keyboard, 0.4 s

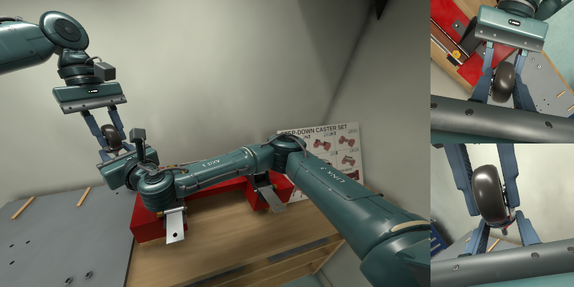R -267 213 319, -77 0 64, 64 1 77, 43. L -250 169 306, 17 97 -16, -63 -1 -78, 32. Base. Head -15 31. Camera 521, 0 52 86, 100 0 0

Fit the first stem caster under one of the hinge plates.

R> f4 x9 L> x31
